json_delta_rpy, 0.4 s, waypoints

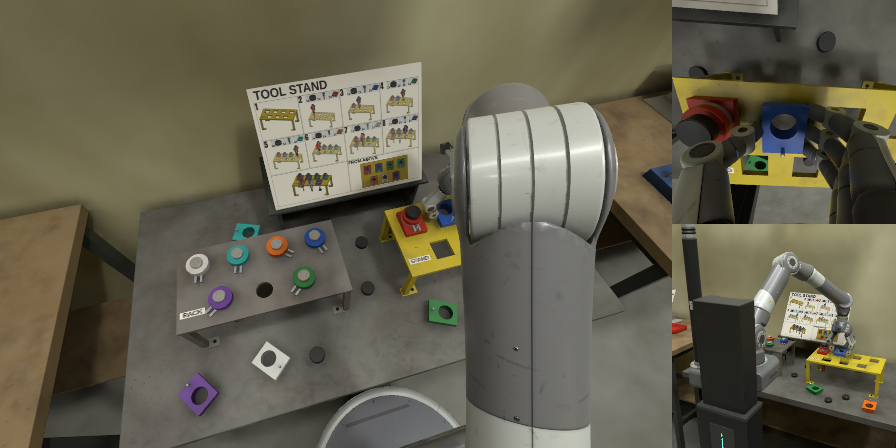R 600 -255 168, -1 0 -100, -1 -100 0, 53, tips 0 -39 175, 30 37 178, 0 37 178, -30 37 178. Base. Camera 222 151 839, 52 -14 -84, -27 -96 0

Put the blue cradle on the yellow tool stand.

{"arm": {"position": {"x": -0.4, "y": 0.0, "z": -3.9}, "grip": 0.25, "thumb": {"thumb_x": 0.0, "thumb_y": 15.7, "thumb_z": -3.8}, "index": {"index_x": 0.0, "index_y": -8.6, "index_z": -1.4}, "middle": {"middle_x": 0.0, "middle_y": -9.4, "middle_z": -1.8}, "ring": {"ring_x": 0.0, "ring_y": -8.6, "ring_z": -1.4}}}
